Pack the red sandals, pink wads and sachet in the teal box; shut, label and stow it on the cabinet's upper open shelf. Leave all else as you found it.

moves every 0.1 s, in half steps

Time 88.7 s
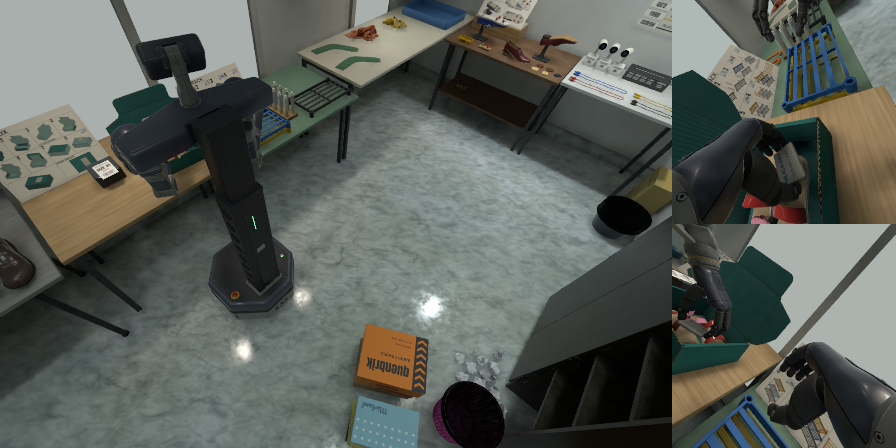C553 R369756616452587514417450524050t515514624i521580625m504579625r487580621l473582609e414764541 L321778575500600500472500404055t515489624i521418625m504419625r488420622l472422609e330757483

L498562502
L498548498
L499530496
L500512498
hold
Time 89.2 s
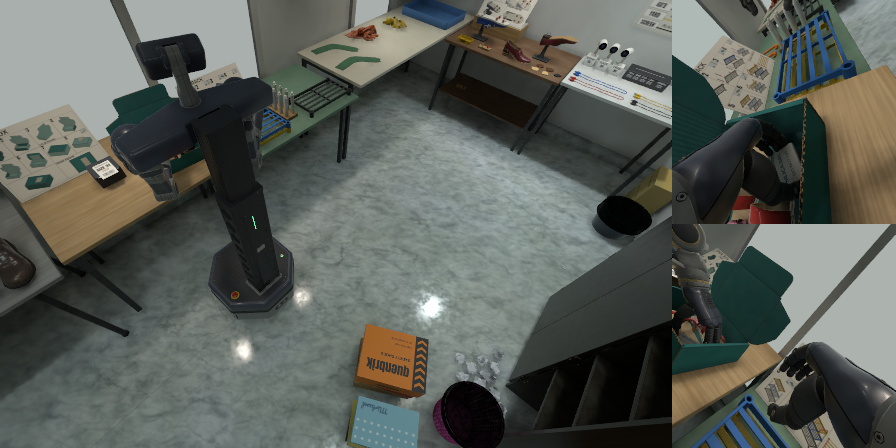C553 R369756616452587514417450524050t515514624i521580625m504579625r487580621l473582609e414764541 L321790576500600500472500404055t515489624i521419625m504419625r488420621l472422609e332759480

hold
Rt500503500i500497500m500498500r500497500l500498500 Lt500490499i500504500m500504499
Rt501507500m500499500 Lt500497500i500501500m500501500
Rt500502500m500498500l500498500 Lt500501500i500499500m500499500r500499500l500499500
Rt500506500i500498500 Lt500502500i500498500m500498500r500497500l500497500
Rt500498500i500500501 Lt500503500i500496500m500497500r500496500l500496500
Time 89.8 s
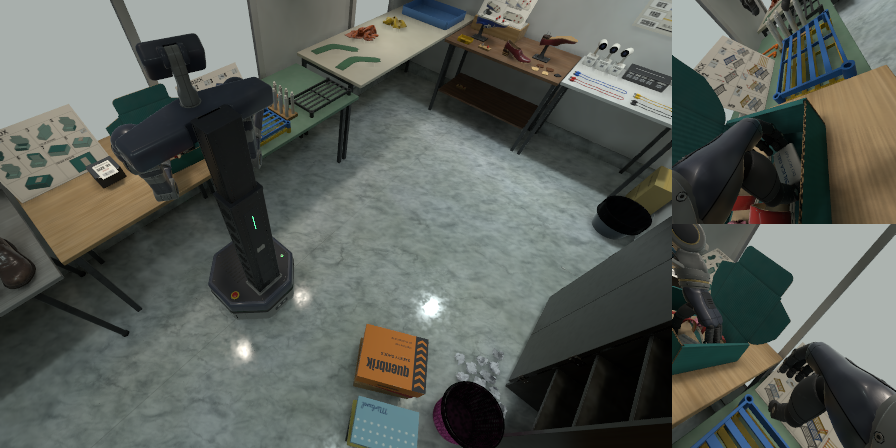C553 R369756616452587514417450524044t515518624i521577625m504577625r487577621l473580609e414764541 L321790576500600500472500404058t515491624i521418625m504418625r488419621l472422610e332759480

Lt500504500i500495500m500496500r500495500l500495500
Lt500506500i500493500m500493500r500492500l500488499
Ri500500499 Lm500494500
Lt500502500
hold
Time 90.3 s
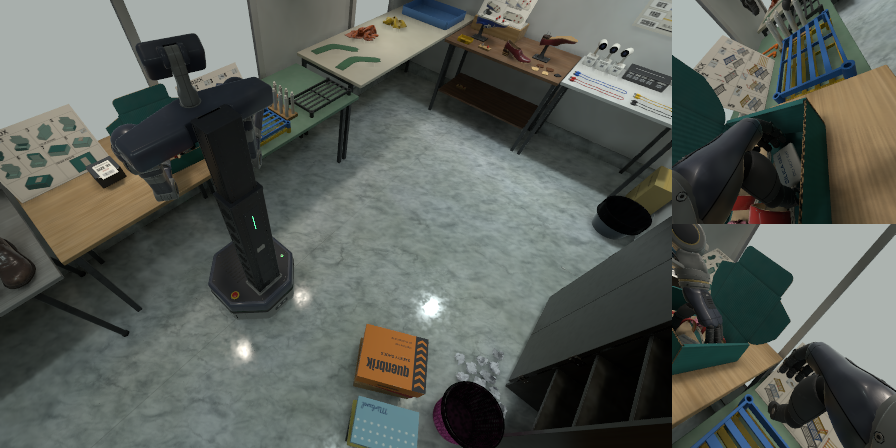C553 R369756616452587514417450524045t515517624i521577625m504577625r487577621l473579609e414764541 L321790576500600500472500404073t515497624i521409625m504410625r488410622l472408608e332759480

L500492498
L500462498
R496496497498502502500 L500430500
R480482501489508504500 L498418498r499499500
R461468504483514507500 L495418495500498500500
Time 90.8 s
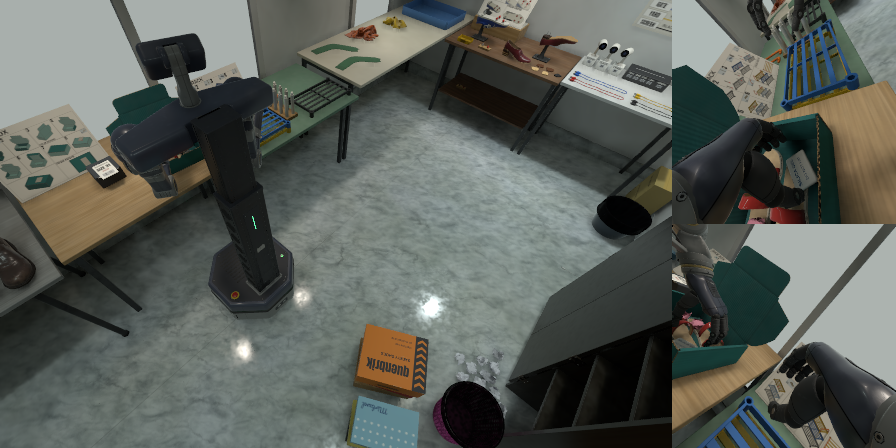C553 R368755616452587513418450527045t515517624i521577625m504577625r487577621l473579609e414764542 L321779576499600500472500404073t515497624i521409625m504410625r488409622l472408608e330757484

R453462505478516511500 L487418494503492505500
R453464505476516511500 L477414492507484509500
R455464505476516511500 L469410489510478512500
R457464506478518513500 L464410486512476514500
R456464507478518513500 L461410488512474514500
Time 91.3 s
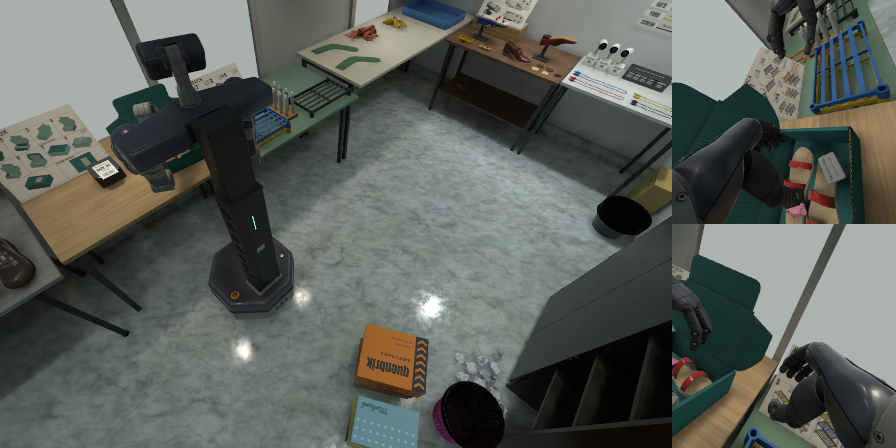C553 R353745619444582502430451552045t515517624i521577625m504577625r487577621l473579609e411763547 L313753575490599507488506401073t515497624i521409625m504410625r487408622l472408608e326754489

R456464507476518511500 L461414488512474514500
R457466506476518511500 L462416486512474516500
R457468506478518511500 L464416484512474516500
R457466504478518511500 L465412489512474514500
R457466504476516511500 L465410493512474514500
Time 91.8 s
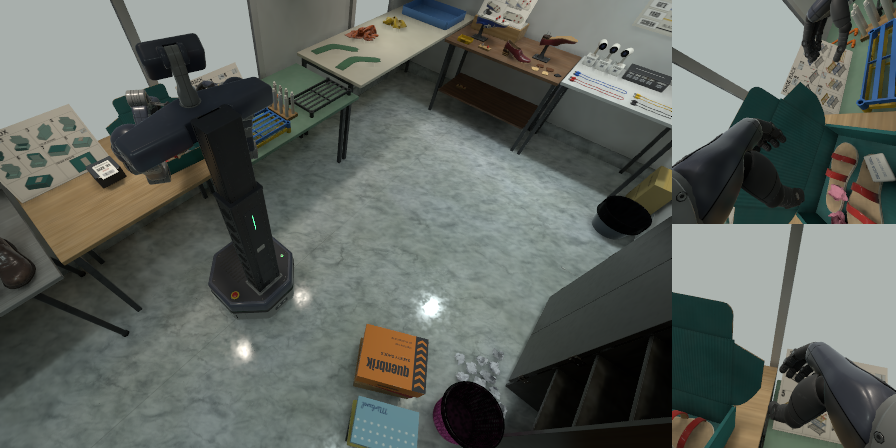C553 R342736621436576494444458571045t515517624i521577625m504577625r487577621l473579609e407761553 L303732572475596514509517402073t515497624i521409625m504410625r487408622l472408608e322747497

R457466506476516511500 L463408492512474516500e485462542
R461470506478516511500 L463408490512474516500
R475480502487510506500 L466418495512472516500
R492492499498504502500 L469434501512472516500
L483458520512474516500
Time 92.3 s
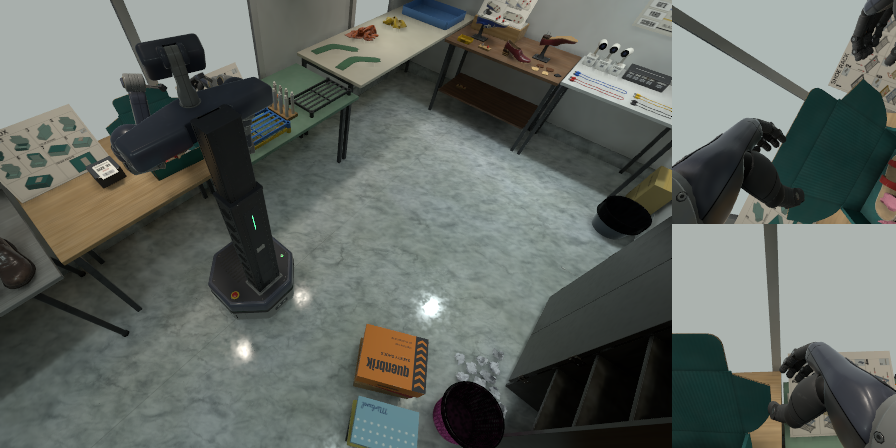C553 R332729622429570490456468584045t515517624i521577625m504577625r487577621l473579609e403759558 L291706572456589516533532411073t515497624i521409625m504410625r487408622l472408608e318737507

R503498496 L494480540514474516500
L503502557514474516500
L507516560512476516500
L504512537509484509500
L503504509
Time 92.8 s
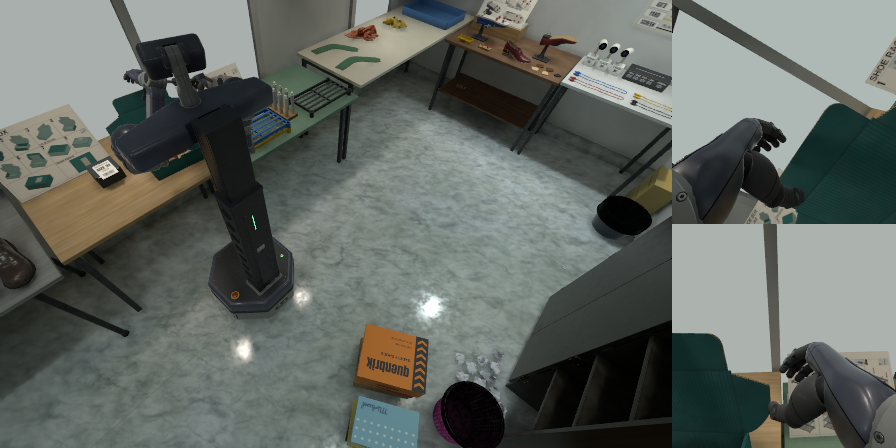C553 R332729623429570490457468584045t515517624i521577625m504577625r487577621l473579609e403760558 L290705585442580513546546424073t515497624i521409625m504410625r487408622l472408608e322736509

hold
hold
hold
L500498498
hold
L499498496
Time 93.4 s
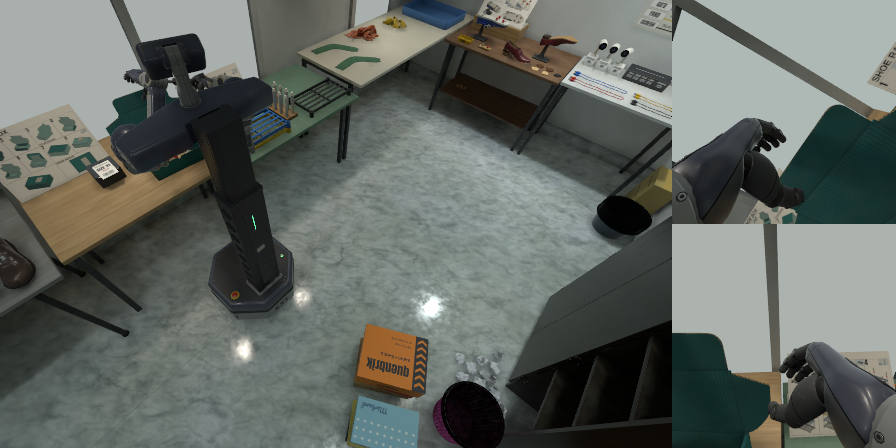C553 R332729622429570490457467584045t515517624i521577625m504577625r487577621l473579609e403760558 L291705585442580514546546424073t515497624i521409625m504410625r487408622l472408608e322736509

hold
hold
hold
L490516500t500495500i500505500m500504500r500504500l500507501
L477532503t500488500i500513500m500512500r500512500l500515501
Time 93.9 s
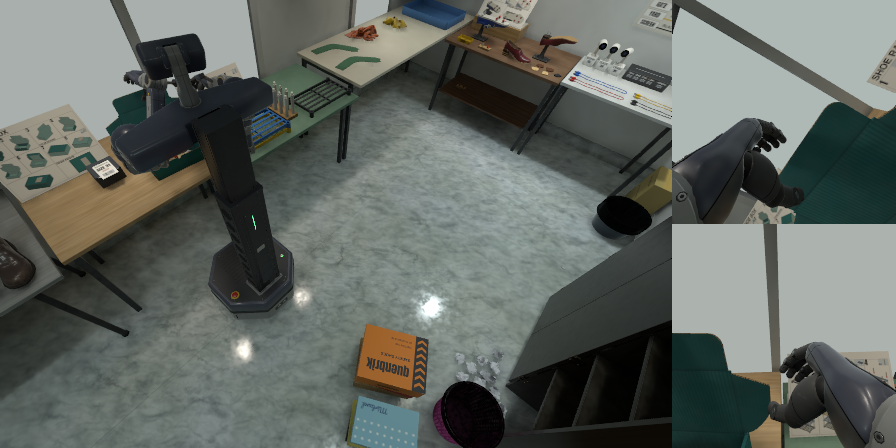C553 R333729622429570490457467584045t515517624i521577625m504577625r487577621l473579609e403760558 L289708585442580514546546424067t515495624i521413625m504412625r487411622l472413609e322737509

R499498496 L471536504498502500500t500488500i500513500m500512500r500512500
L471534506t500489500i500507500m500511500r500511500l500505500
L471534506t500497500i500505500m500505500r500505500l500502500
L473534504500502498500t500498500m500503500r500504500
L486520500t500501500i500500501m499500500
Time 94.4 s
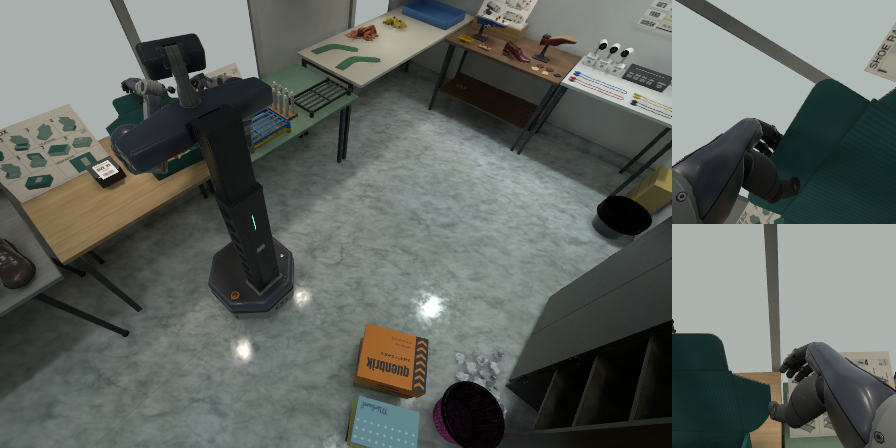C553 R332729622429570490457467584045t515517624i521577625m504577625r487577621l473579609e403760558 L281717587443581514546545423043t515483624i521425625m504425625r487424622l472423609e320741504

L496506497500500500500t500495499i500502500m500502500
Lt500497500i500501500m500501500
Lt500496500i500503499
Lt499500500i501500500
Li500499500
Lt500493500i500507500m500508500r500509500l500509500
Lt500489500i500512500m500512500r500512500l500512500
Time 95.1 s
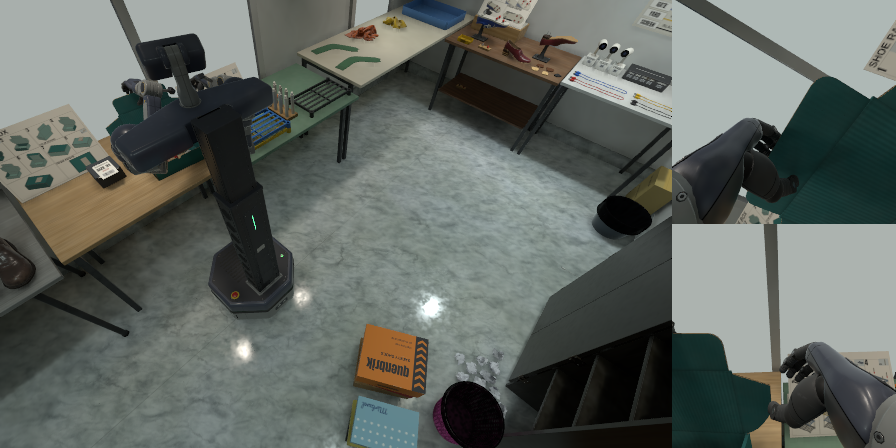C553 R332729622429570490457467584045t515517624i521577625m504577625r487577621l473579609e403760558 L281718587443581514546545423035t515479624i521428625m504428625r487428622l472426609e320741503

Lt500489500i500512500m500512500r500512500l501512500
Lt500490500i500508500m500505500r500506500l501506500
Lt500497500i500505500m500505500r500505500l500505500
Lt500497500i500504500m500504500
Lt500498499i500502499m500501499
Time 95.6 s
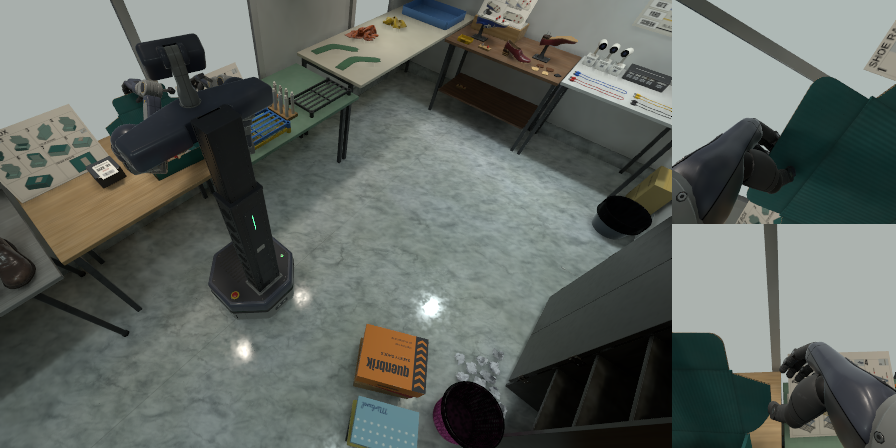C553 R332729622429570490457467584045t515517624i521577625m504577625r487577621l473579609e403760558 L281718587443581514546545423010t515467624i521442626m504441625r487441622l472439609e320741503

Lt501488497i499506498m500502499l500501500
Lt502482494i499509497m500504498r500505500l500506500
Lt502480492i499510496m500505498l501502500
Lt502483493i500507497m500503499l501503499
L500496498t501486495i500506498r501502500l501503499
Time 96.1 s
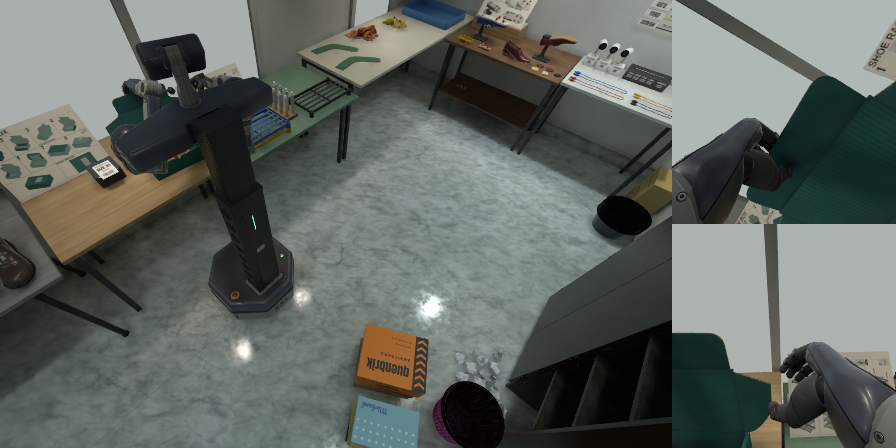C553 R332729622429570490457467584045t515517624i521577625m504577625r487577621l473579609e403760558 L281718587443581513546545423000t515461623i520446624m504445623r487445622l472441610e320741503

Lt501488496i500505499r501504499l500503499
Lt501490496i500504499
Lt500492497i500503499m500499500r500502499
Lt500494498i500501500m500499501l501501500
Lt500495499m500498501
L501496496t500496499
Lt500497499i500500499r500501500
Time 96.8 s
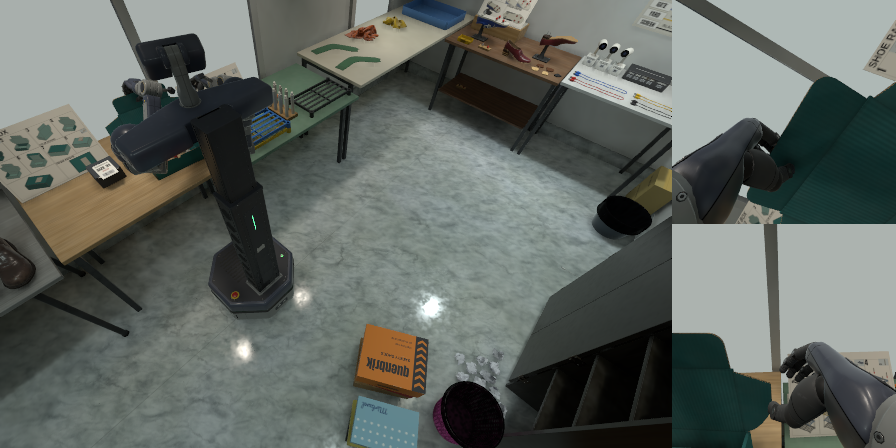C553 R332729622429570490457467584045t515517624i521577625m504577625r487577621l473579609e403760558 L281718587443581514546545423003t515463624i521446625m504444624r487447622l473442609e320741504

Lt500498499i500499500
Lt499499499m500499500l500501500
Lt500496499i500501500
Lt500493498i500502499m500501500r500502499
L503498494504500503500t501488496i500505498m500502499l500502499
L513502484512496512500t502480492i499508497m500504498
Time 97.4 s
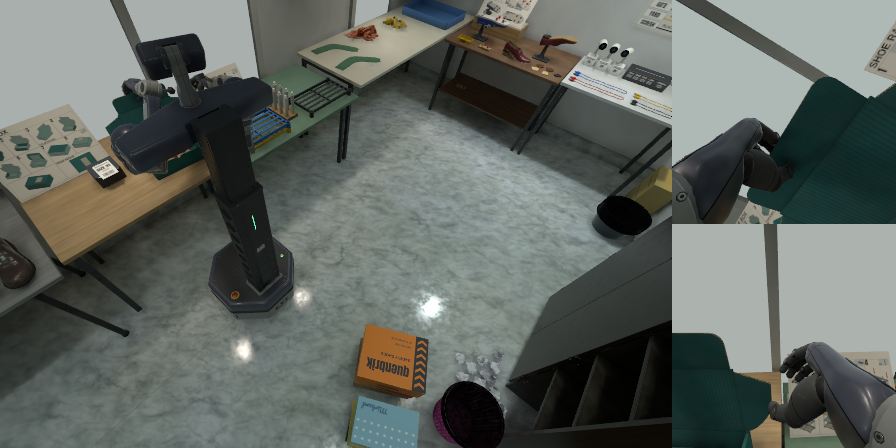C553 R332729622429570490457467584045t515517624i521577625m504577625r487577621l473579609e403760558 L281718587443581514545545423003t516463624i521446624m504443624r487447622l472442610e320742503

L522504475523494522500t503475489i499510496m500505498r501503498
L527508472529494525500i499510496r501504498l501503499
L527510472529492525500i500511496r501506497
L522510473529492525500
L520512475529494523500i499510496
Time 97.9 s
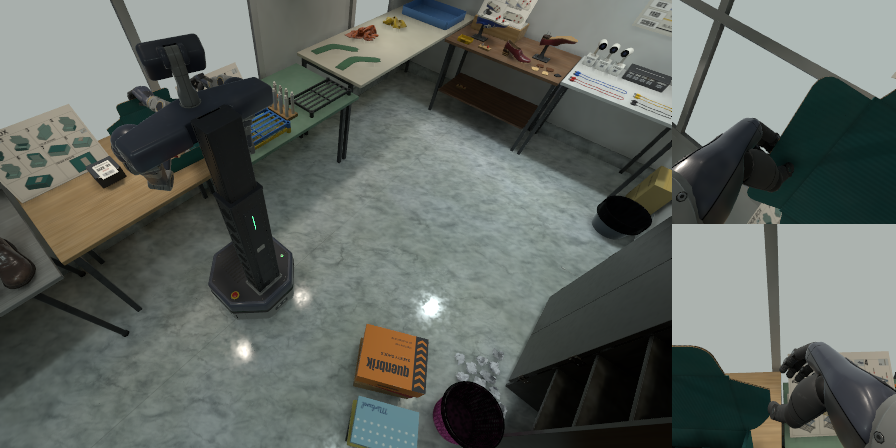C553 R332729622429570490457467584045t515517624i521577625m504577625r487577621l473579609e403760558 L287719581426561528536572440000t515461623i522448624m504446623r487446622l472440609e326754489

L520516477529494523500
L517518478531492523500
L515522480531492523500
L513524480531494521500
L511528481531494521500
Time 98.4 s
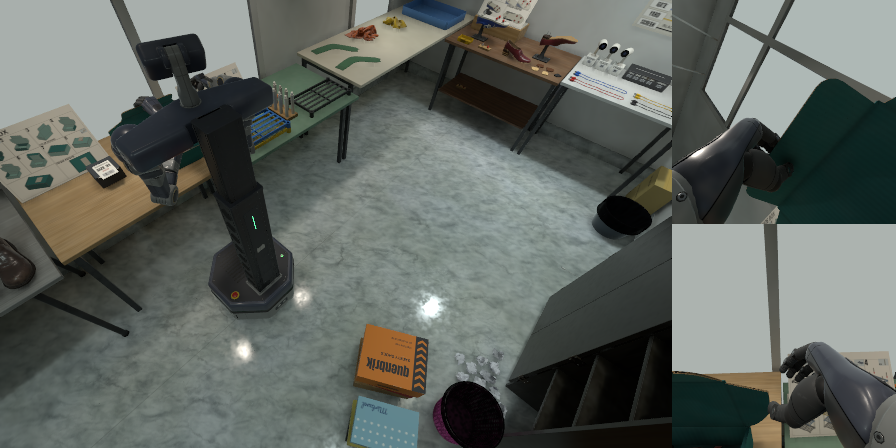C553 R332729622429570490457467584045t515517624i521577625m504577625r487577621l473579609e403759558 L292722576415538537523589462000t515461623i520448624m504446623r487446622l472440610e332761475

L509532483533494519500m501504498
L506534485534496517500
L504536486534496517500t504477490i500511495m500505498
L503536490534498515500l500502500
L501536492534500515500
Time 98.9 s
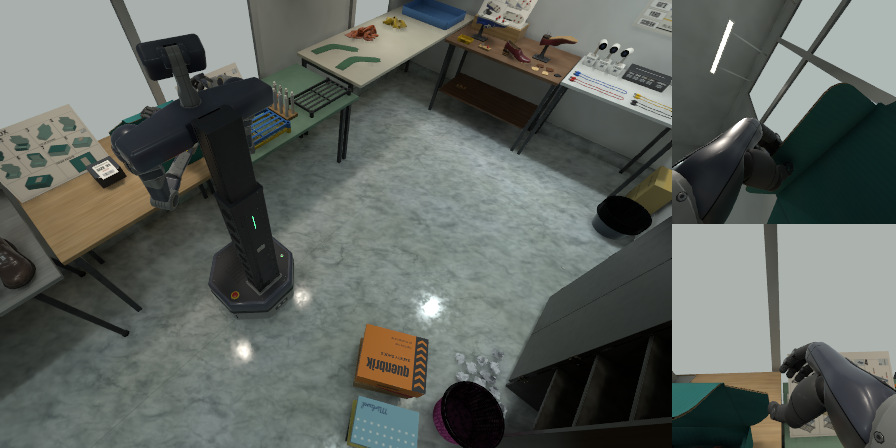C553 R332729622429570490457467584045t515517624i521577625m504577625r487577621l473579609e403759558 L295729572409506542505600495000t515460623i521448624m504446623r487446622l473443609e332762471

L501536494534500513500
L497536495535502511500
L492536499535504511500
L490534500533504509500
L492520501519504505500t504476489i499511495m501505498r501505498l500501500
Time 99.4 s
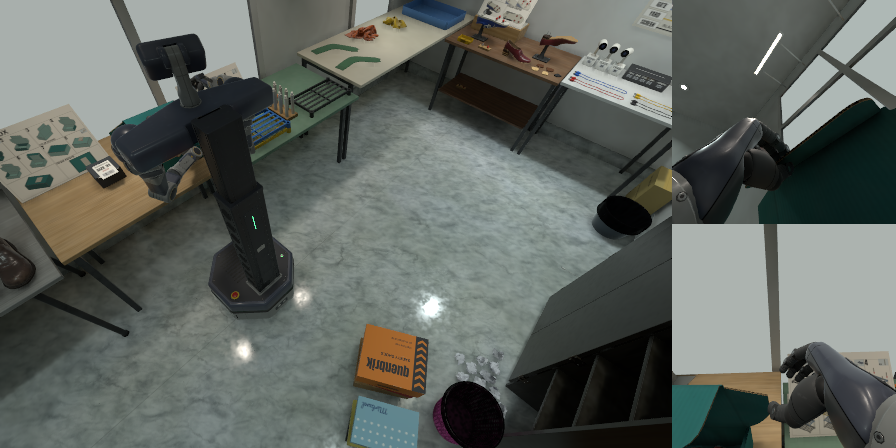C553 R332729622429570490457467584045t515517624i521577625m504577625r487577621l473579609e403759558 L295736572412481543492596527000t515461623i521448624m504446623r487446621l473443609e329758481

hold
hold
hold
Lt502482493i499508497m500504499r501503499
Lt501495498i500502499m500501499r500501500
L496506497t500501500i500499500m500499500r500499500l500499500
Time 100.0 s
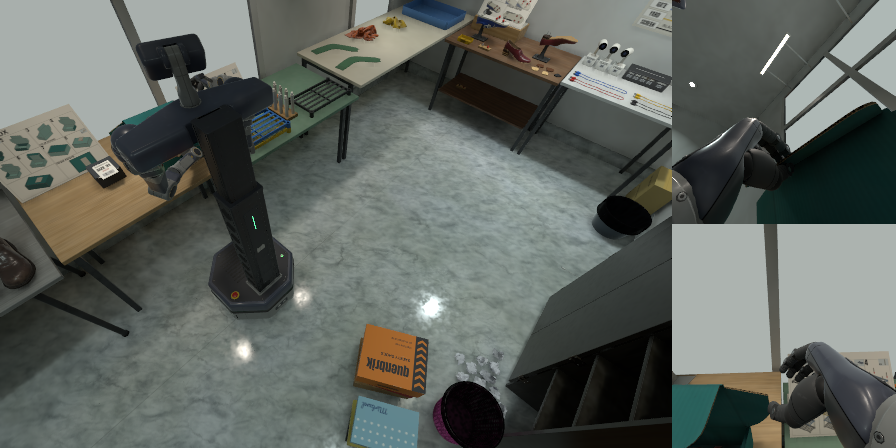C553 R332729622429570490457467584045t515517624i521577625m504577625r487577621l473579609e403760558 L295736572412479543491595529000t516461624i522447624m504446623r487446622l473444609e328757482

Lt500502500i500498500m500498500r500498500l500497500
Lt500503500i500497500m500497500r500497499l500496500
L496502497500498498500t500505500i500497500m500496500r500496500l500494500
Lt500513500i500486500m500486500r500486500l499487500
L495502495t500518501i500479500m500484500r500482499l500482500
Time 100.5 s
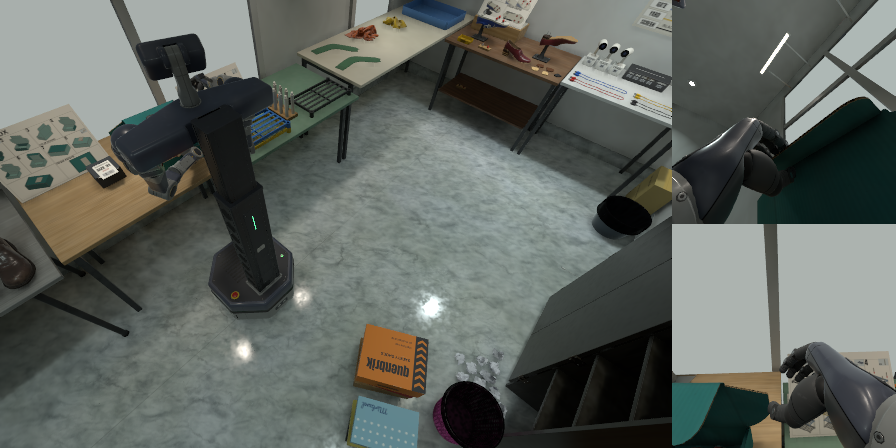C553 R332729622429570490457467584045t515517624i521577625m504577625r487577621l473579609e403760558 L295737573412480543492595529022t516471624i522435625m504433624r487432622l473432609e328757483

Li498479499m500482500r501484498l500488500
L497500495i499491500m500491501r501487498l499492500
Lt500503500i499500501m500498501r500496500l499495500
Li500503501r499502501l500497500
Lm499503500r499505501l500501500
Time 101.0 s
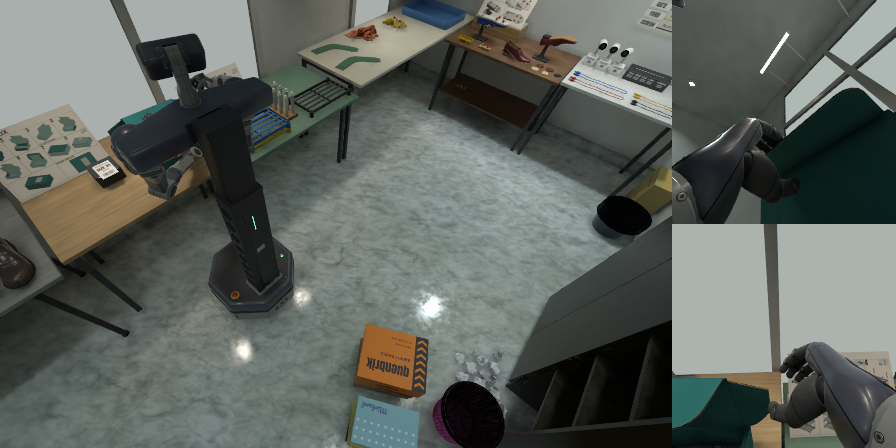C553 R332729622429570490457467584045t515517624i521577625m504577625r487577621l473579609e403760558 L295737572412480542492595529046t515483624i521423626m504421625r488418621l473419609e328757482

Lm499503500r500506500l500502500
L507502493m500503500r500506500
L540508478m500503500
L572508466500502498500r500505500
L575492471497504491500m500501500
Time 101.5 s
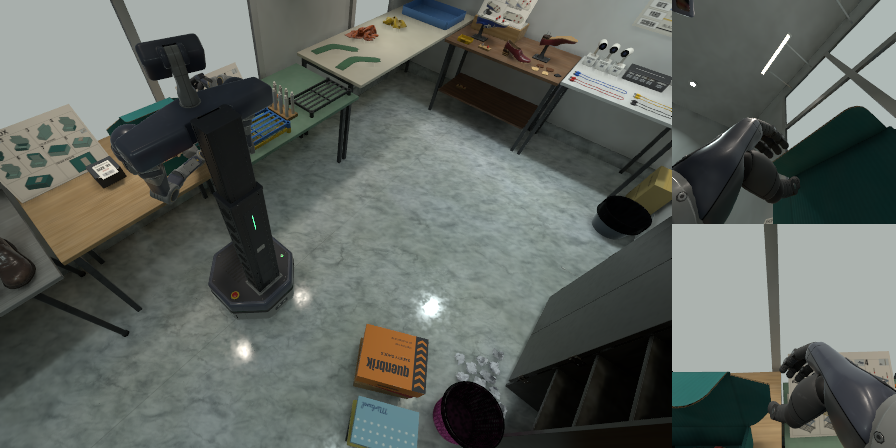C553 R332729622429570490456467584045t515517624i521577625m504577625r487577621l473579609e403760558 L305738568412482543494596528044t515483624i521423626m504424626r488424622l473421609e331759479

L563472483493508483500m500500499r500501500
L549456495489512476500m500499500r500498500
L536448503488514474500
L528442504488514474500m500499500
L520436501488514474500
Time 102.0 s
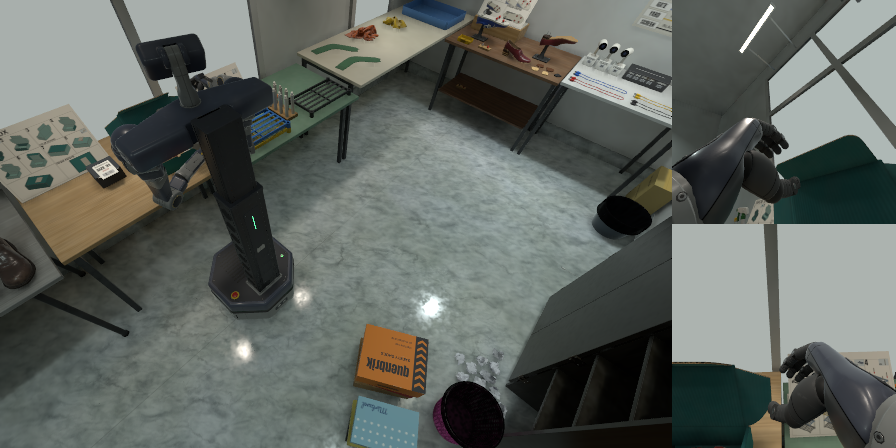C553 R332729622429570490457467584045t515517624i521577625m504577625r487577621l473579609e403760558 L316726568416508554520597516044t515483624i521423626m504423625r488423622l473421609e335762473

L506432501490516474500
L490430502493518477500
L469428501497518479500
L456426499499518482500
L444426497498520484500
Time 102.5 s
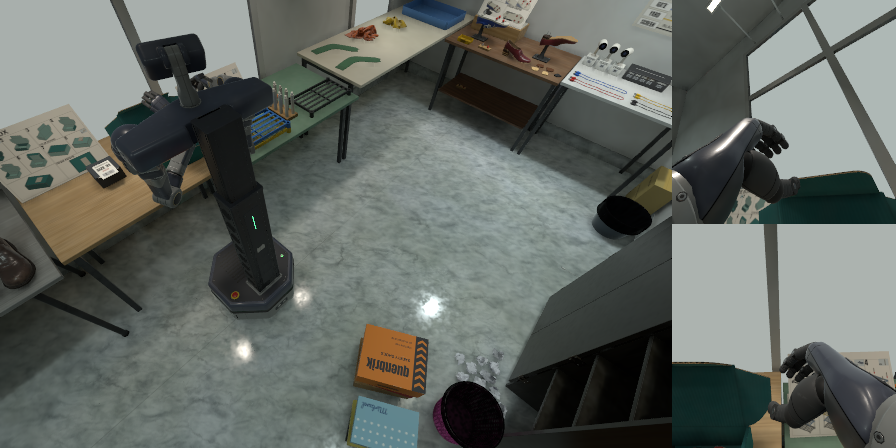C553 R332729622429570490457467584045t515517624i521577625m504577625r487577621l473579609e403760558 L310707570431528566542591505045t515483624i521423626m504423625r488423622l473421609e334761475

L436428496500520484500
L432436494502520484500
L433448490500520484500
L435462486499518482500
L436476480499518482500
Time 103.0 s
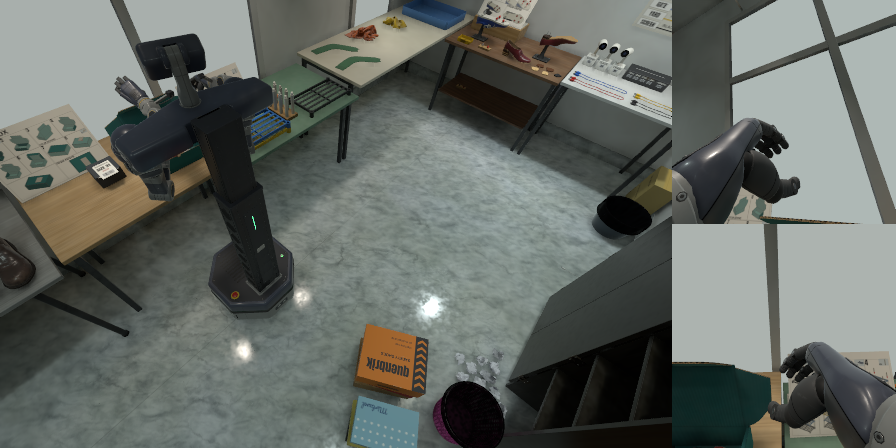C553 R332729622429570490457467584045t515517624i521577625m504577625r487577621l473579609e403760558 L292693569450539578556582495045t515483624i521423626m504423625r488423622l473421609e328758480

L437492476497518481500
L437508472495516481500
L440526467495516479500
L443542461495516479500
L448556456493516479500
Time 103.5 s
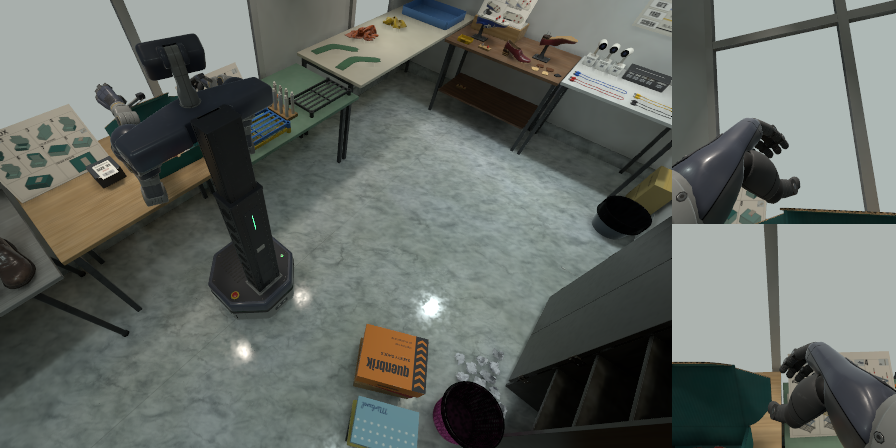C553 R332729622429570490457467584045t515517624i521577625m504577625r487577621l473579609e403760558 L276700561471551581569570481045t515483624i521423626m504423625r488423622l473421609e322759474

L451566452491516478500
L451568450491516478500
L449568452491516478500
L448568454491516478500
L446570455491516478500
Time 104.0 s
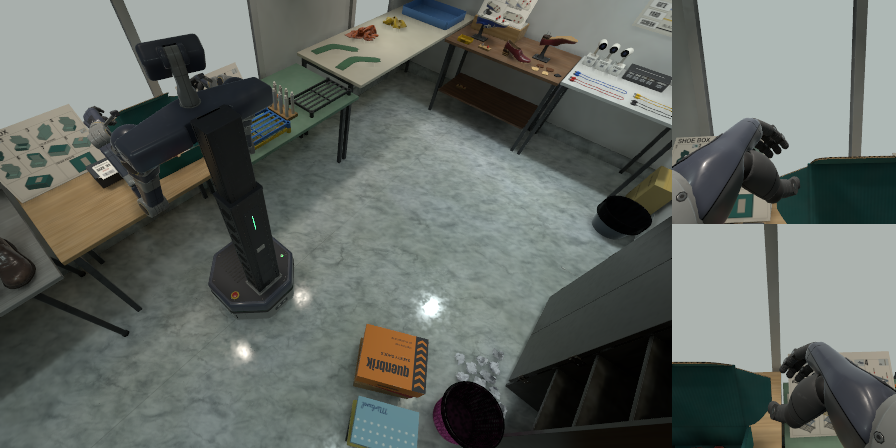C553 R332729622429570490457467584045t515517624i521577625m504577625r487577621l473579609e403760558 L262720548495561579578552464045t515483624i521423626m504423625r488423622l473421609e324761463

L446570455491516478500
L450562456493514483500
L472534473496508489500
L493508491
hold
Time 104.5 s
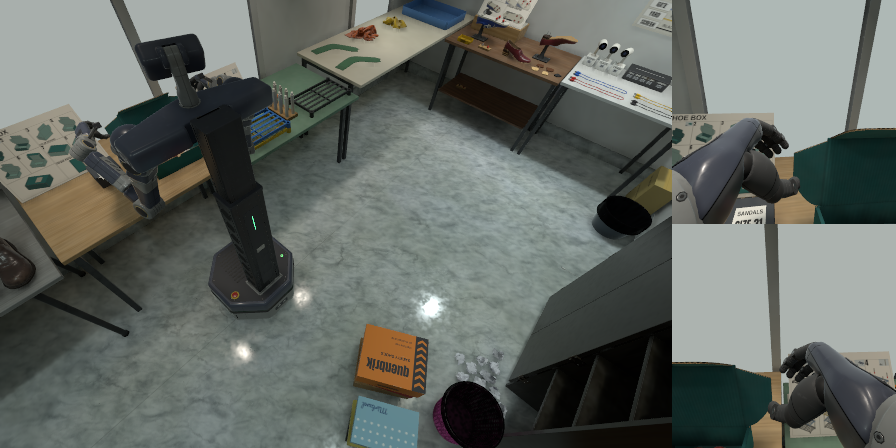C553 R332729622429570490456467584045t515517624i521577625m504577625r487577621l473579609e403760558 L254731540509565576579542456045t515483624i521423626m504423625r488423622l473421609e321760460

L504498501
hold
hold
L502500500
L502502502
hold
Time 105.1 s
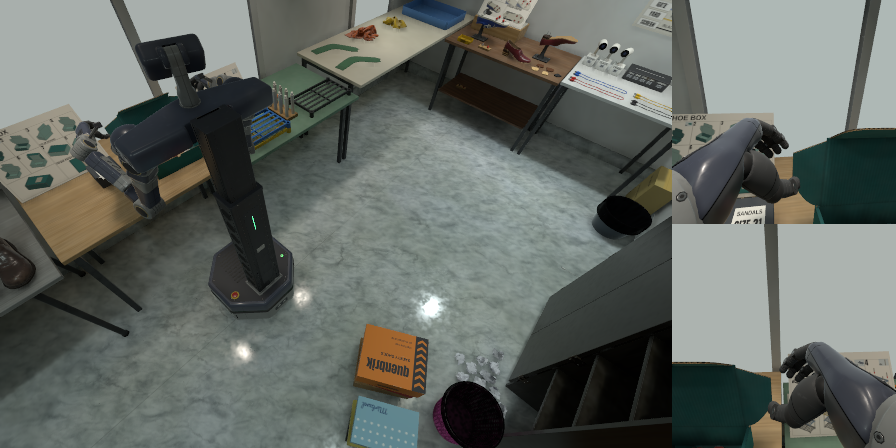C553 R332729622429570490456467584045t515517624i521577625m504577625r487577621l473579609e403760558 L254731541508565576579542456045t515483624i521423626m504423625r488423622l473421609e321760460

hold
R496502499 L499502504498500500500
R471518504498498500500 L489512531491498493500e473488506
R444536508496496497500 L479524559486496486500
R438542507 L480532564488496488500
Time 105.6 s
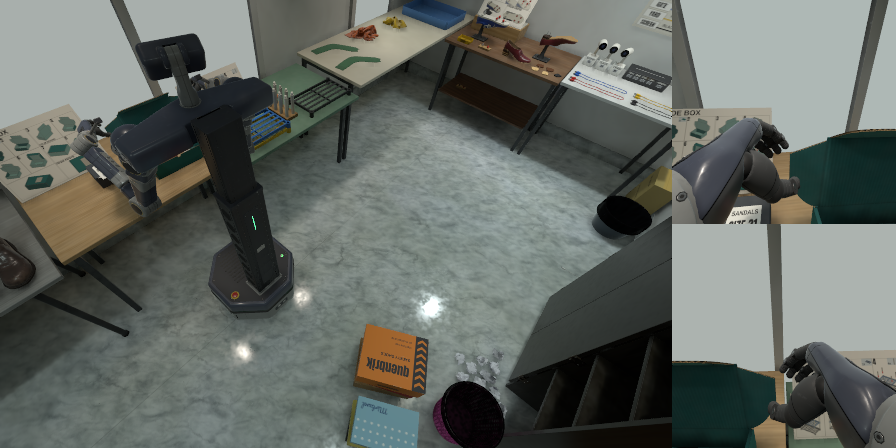C553 R326733623430570488455469584045t515517624i521577625m504576625r487577621l473579609e402759558 L251734548511569572582534455045t515483624i521423626m504423625r488423622l473421609e316758462

R445542504498498498500 L494534556493498493500
R456540499 L503534545
R464534495 L507530535500498500500
R481522493 L505518519
hold
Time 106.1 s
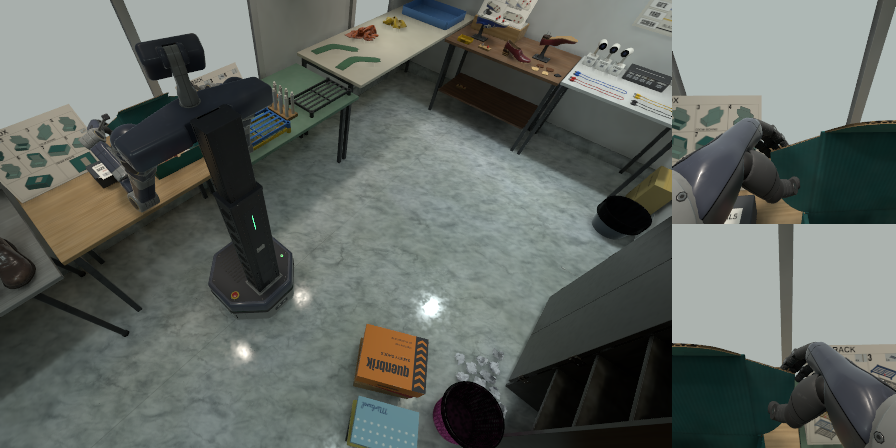C553 R314743623431571487454470583045t515517624i521577625m504577625r487577621l473579609e400759556 L251743560513571570584530454045t515483624i521423626m504423625r488423622l473421609e314757466

L502500498
hold
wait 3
L501498496
hold
hold
